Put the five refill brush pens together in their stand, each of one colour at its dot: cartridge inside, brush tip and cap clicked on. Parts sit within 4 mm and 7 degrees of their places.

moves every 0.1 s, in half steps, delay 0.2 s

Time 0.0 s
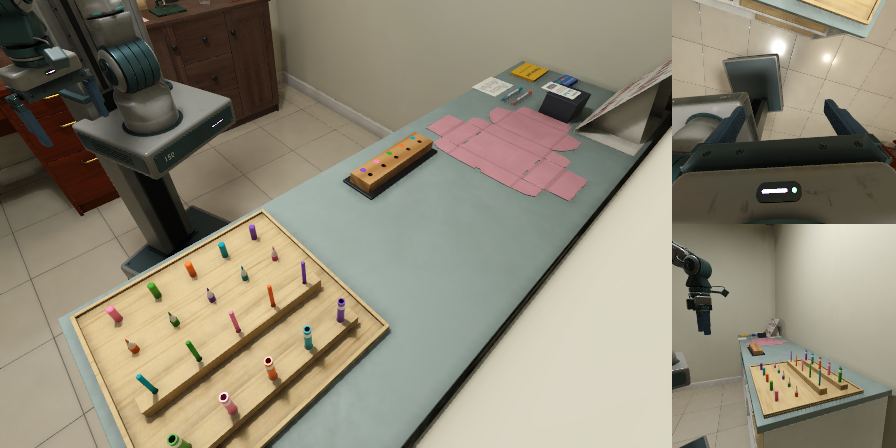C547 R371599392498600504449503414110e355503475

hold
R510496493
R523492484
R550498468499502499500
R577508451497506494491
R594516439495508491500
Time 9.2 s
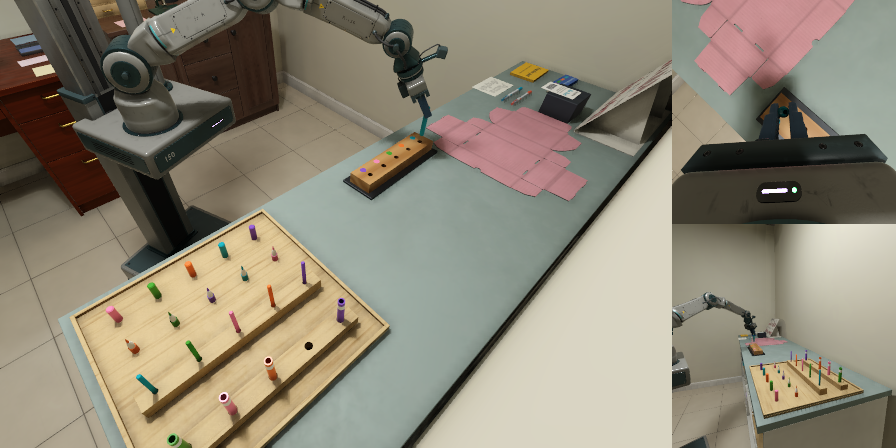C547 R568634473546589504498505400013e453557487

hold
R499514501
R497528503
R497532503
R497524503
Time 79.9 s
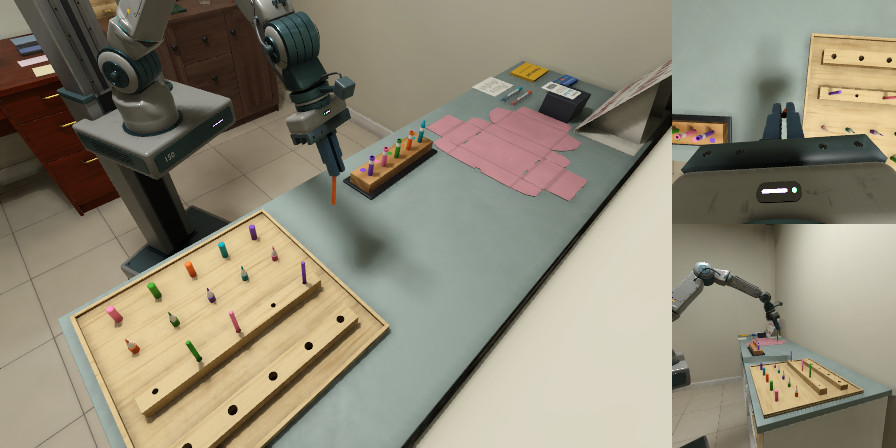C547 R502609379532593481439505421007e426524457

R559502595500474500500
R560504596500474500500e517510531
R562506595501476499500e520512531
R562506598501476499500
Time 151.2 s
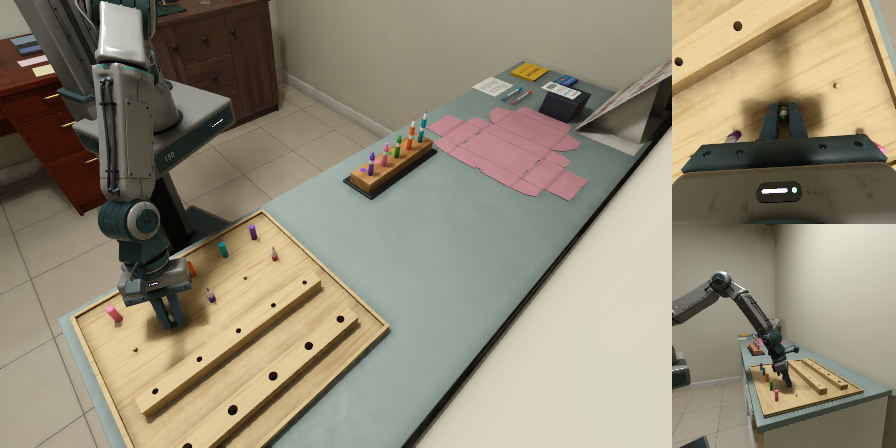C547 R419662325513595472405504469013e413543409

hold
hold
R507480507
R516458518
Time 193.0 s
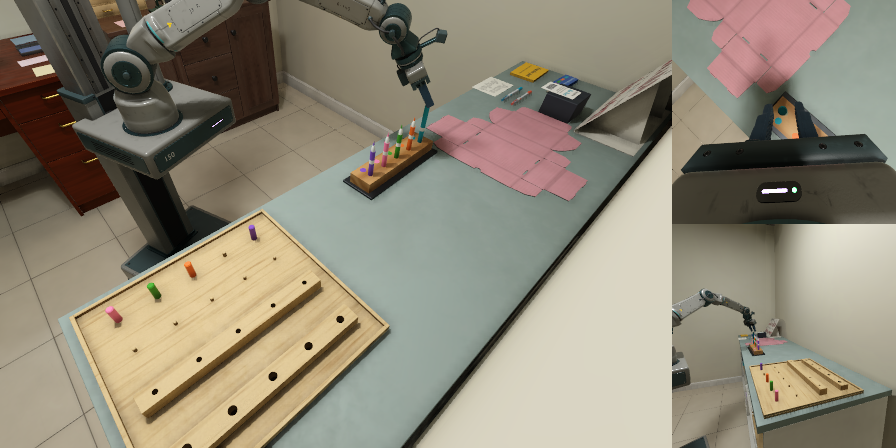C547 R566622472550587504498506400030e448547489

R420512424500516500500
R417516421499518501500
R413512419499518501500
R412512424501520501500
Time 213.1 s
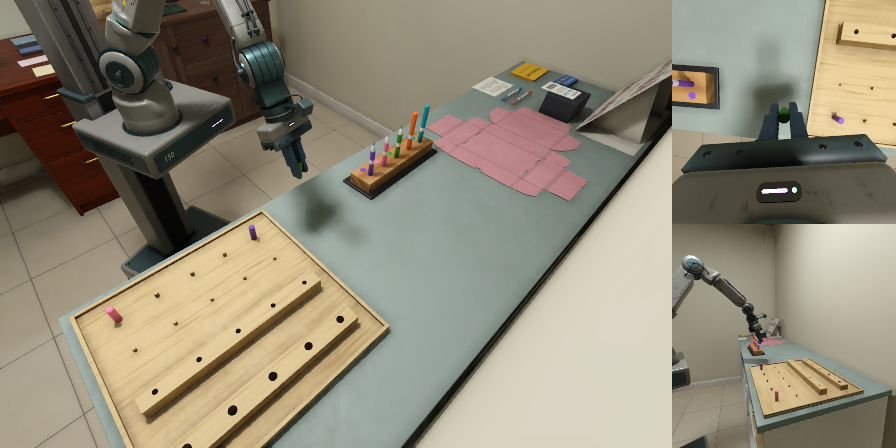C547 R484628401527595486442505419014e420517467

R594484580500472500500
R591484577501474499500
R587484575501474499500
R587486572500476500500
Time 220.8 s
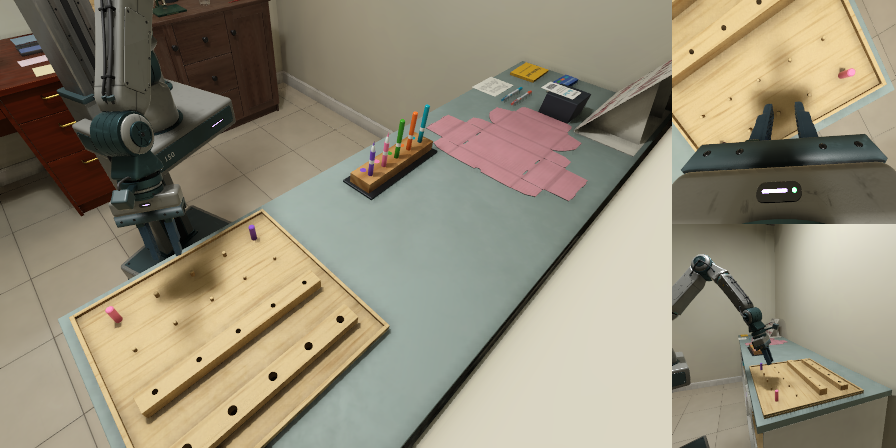C547 R411640345511595472402505479030e412524432

R414526432500510500500
R430536444500506500500
R448542461
R471538477
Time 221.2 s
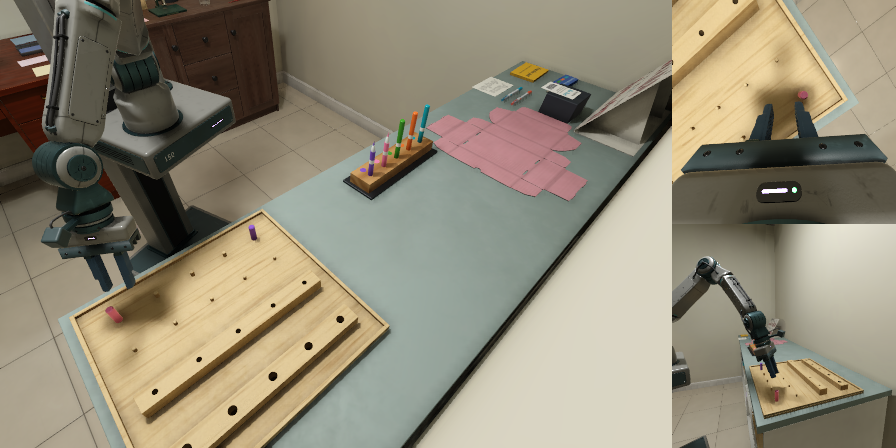C547 R392647330508595471401505487030e406530418

R488528487
R497516497
hold
R500498500
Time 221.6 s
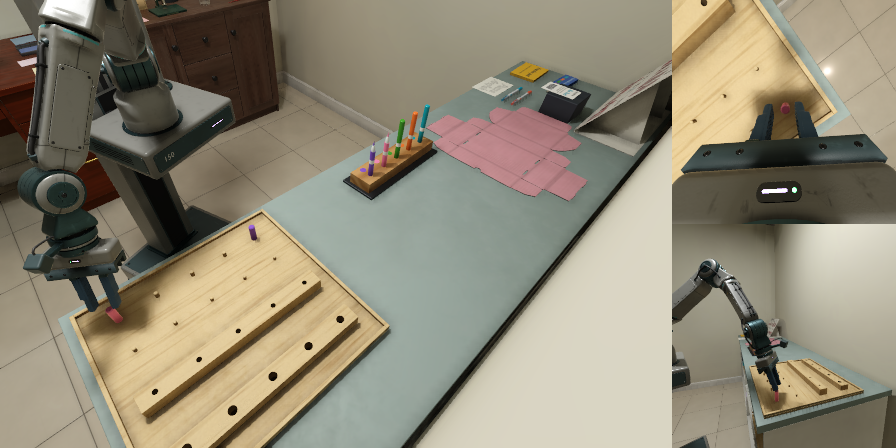C547 R389652327508595471401505487030e404534412

hold
hold
hold
R500514500
R499530499
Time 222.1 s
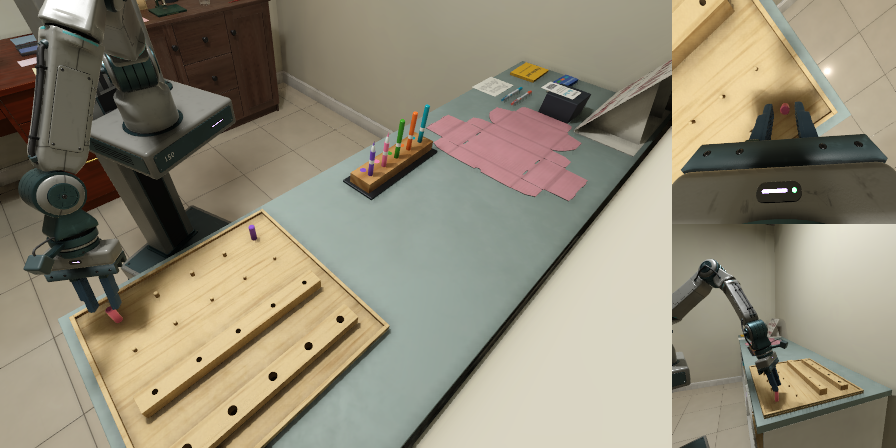C547 R389652327508595471401505487030e404534412

R497540497
R497540497
R501532499
R500522500
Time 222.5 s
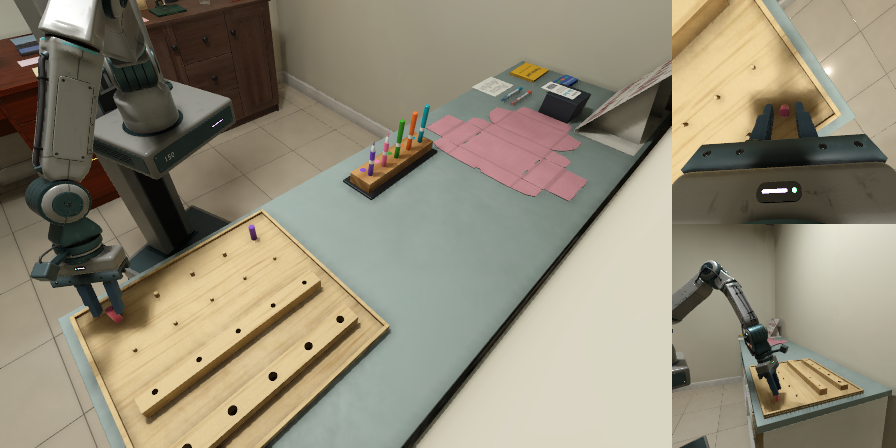C547 R389658327508595471401505487030e402537408

R500510500
hold
hold
R500500500500500500471
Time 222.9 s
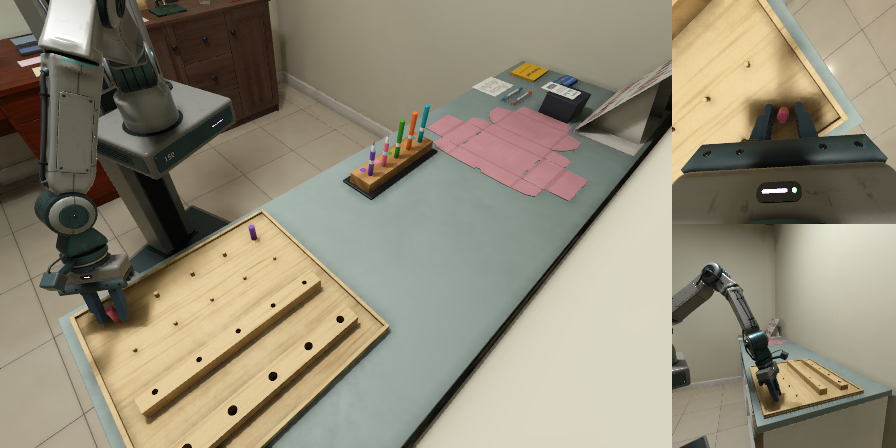C547 R389662327508595471401505487030e402539406

hold
hold
hold
R500496500
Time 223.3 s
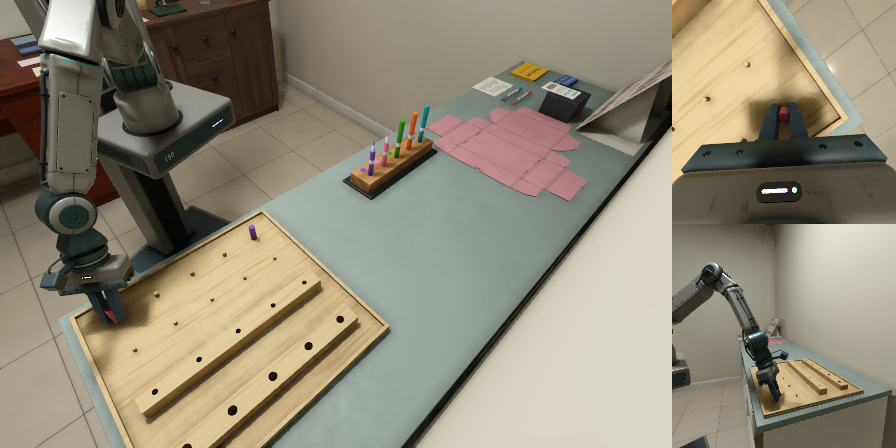C547 R389662327508595471401505487014e402539406

R501480499e511494512
R501466499e513488518
R501474499
hold
hold
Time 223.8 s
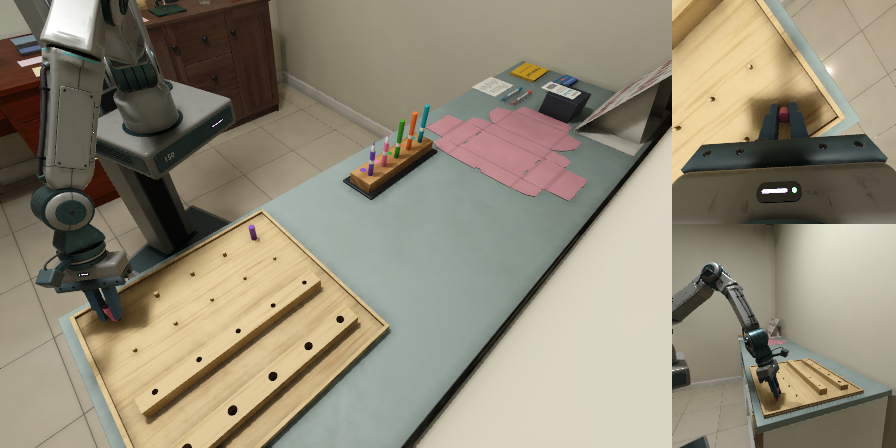C547 R389657327508595470401505487014e403537409

R500500500
R501494501
R504478504
R512458510
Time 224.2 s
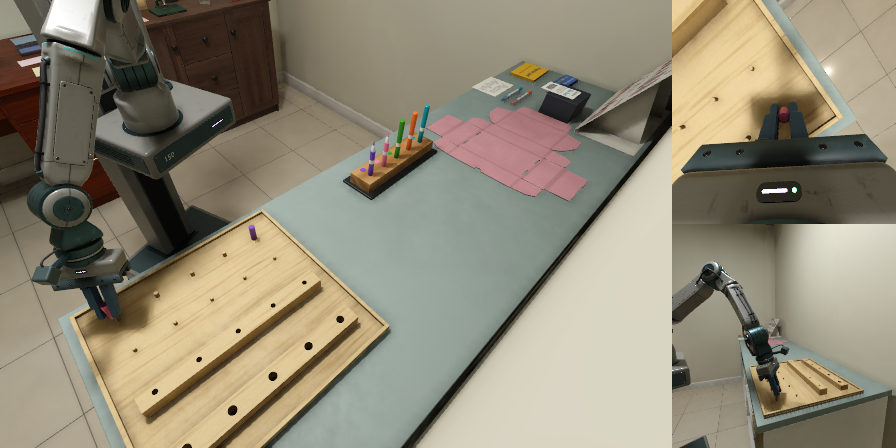C547 R389657327508595471401505487014e403537409

R534442526500498500500
R557440542500494500500
R571446557500490500500
R576454563500486500500
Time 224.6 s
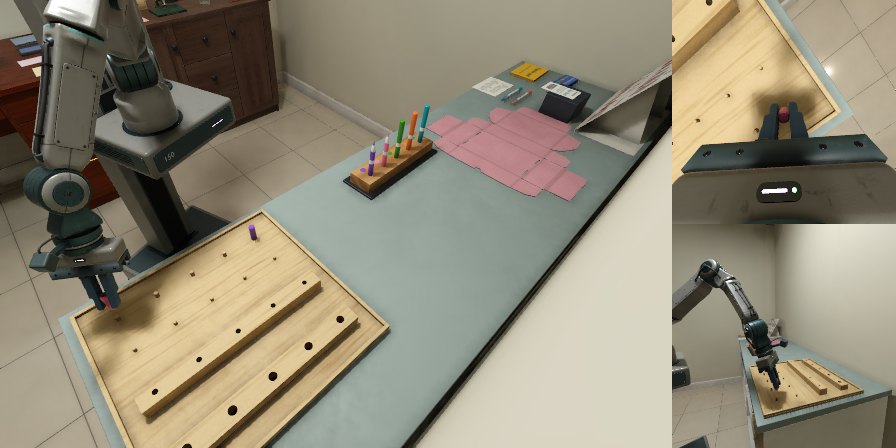C547 R394648330509595470401505486014e407530418

R580464568500482500500
R582470569501480501500e519472566
R583476571501480501500e518476565
R586478571501478499500e511478560
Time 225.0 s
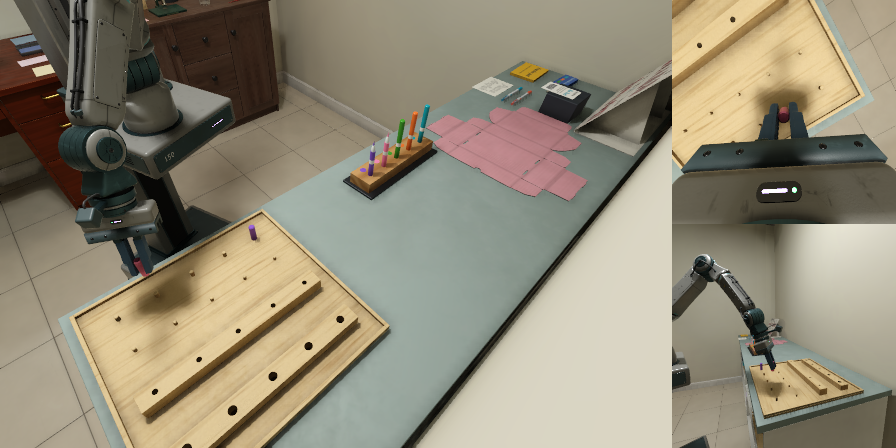C547 R413638345512595472404504473014e411522433

R587482572501476499500
R587484572500476500500
R587486575500474500500
R584486578500472500500
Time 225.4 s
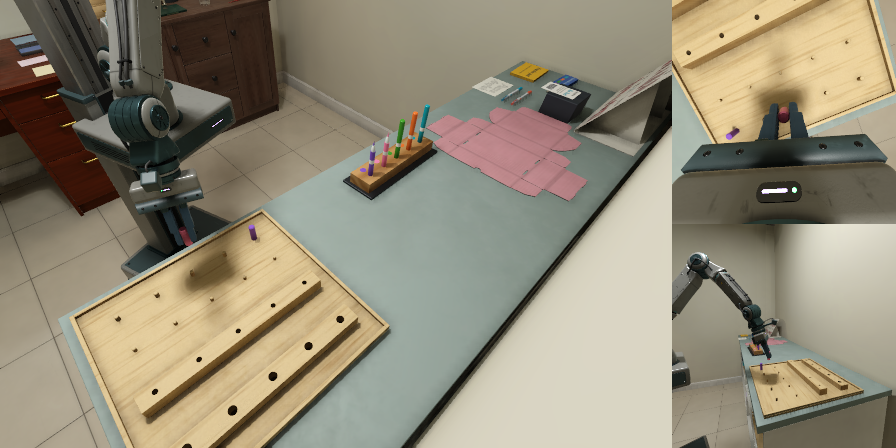C547 R429634358516595474409505459014e413518445

R584486575500472500500
R586488571500472500500
R589486568501472499500
R589482571501472499500
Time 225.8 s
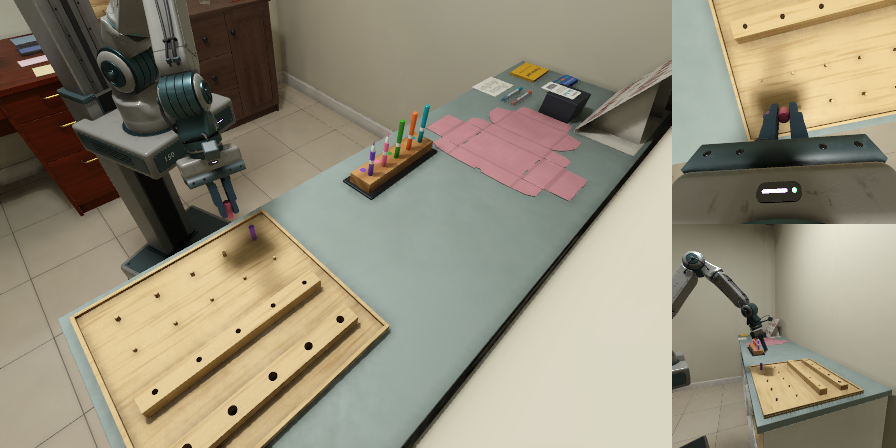C547 R448631373521595477419504442014e413516454

R590484575500470500500e514500536
R593488578500470500500e519504536
R593488575500472500500
R590486572501472499500
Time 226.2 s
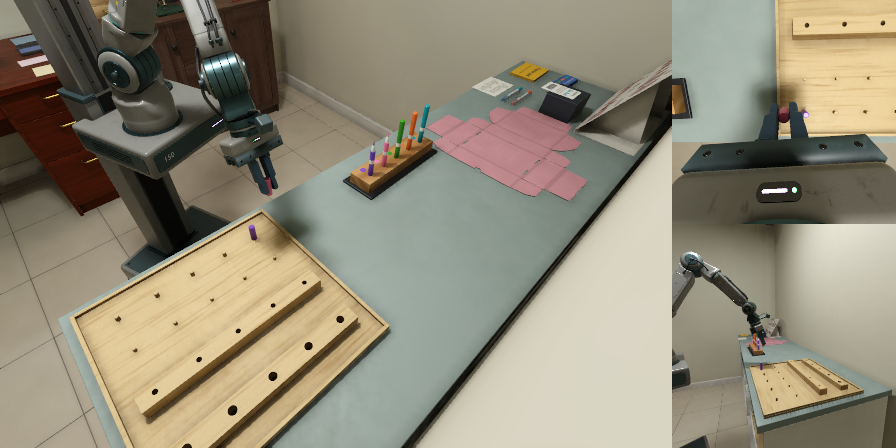C547 R470628389526595483435504424014e416516462

R587484575501472499500
R584484575500474500500
R583486573500474500500
R584488572500476500500
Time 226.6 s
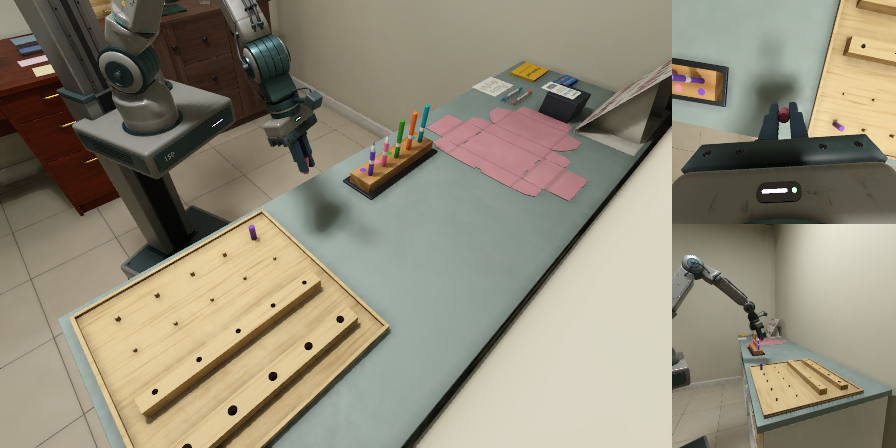C547 R488625402528595489449505414014e420517467

R584490569500478500500
R584492572501478499500e534526526
R584490572501480499500e534526526
R580488570499482499500e533526521
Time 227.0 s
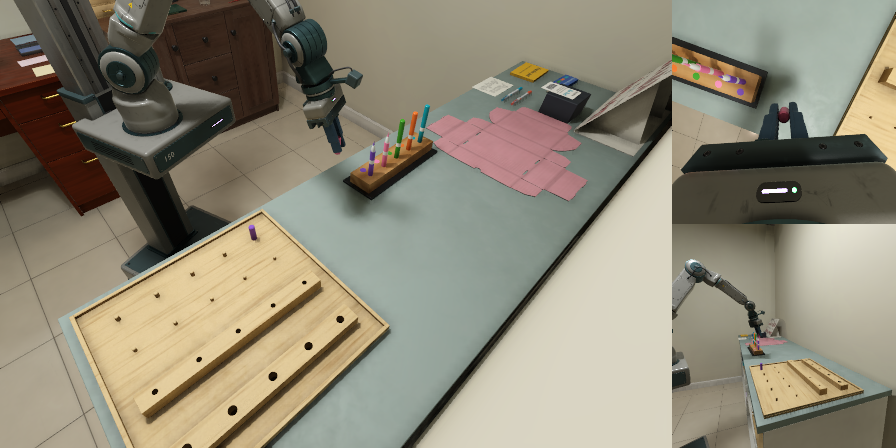C547 R509623419530595494466505406014e426522472

R580490570499484499500e533530521
R580492568500486500500e539536522
R574498560501492499500e539538519
R560508548
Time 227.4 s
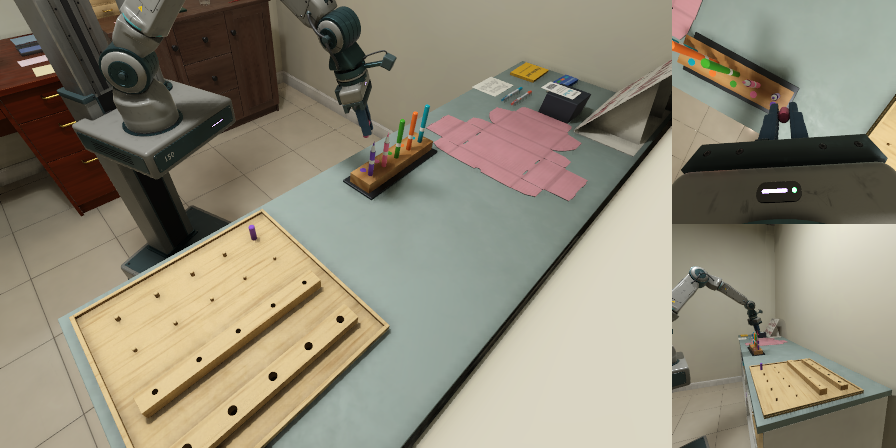C547 R524621432530595497477504403014e434529477

R538516533
R520518517
R508512506
R500506500500500500500
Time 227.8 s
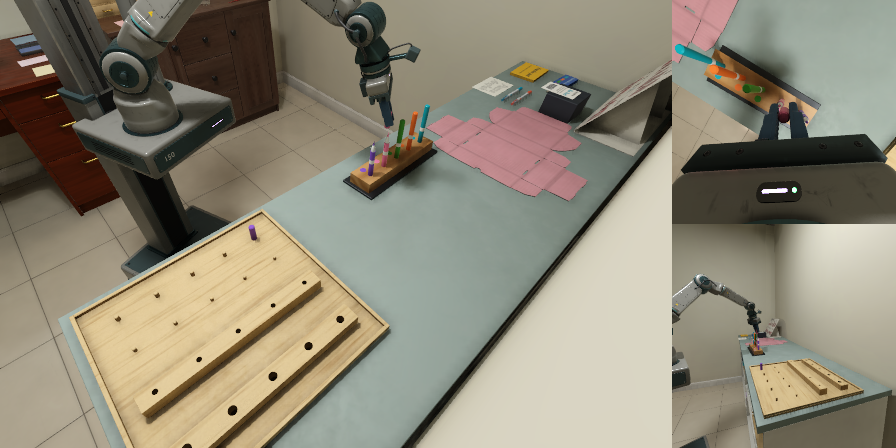C547 R536623441531595498479505402014e439535479

hold
R499500499
hold
hold
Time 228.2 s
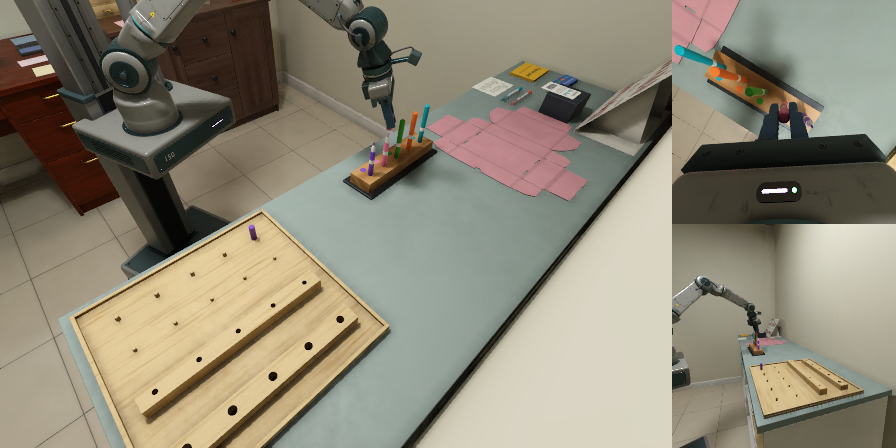C547 R536624442531595498479505402014e440535479

R500518503
R498536507
R497544506
R498536504
R500530500
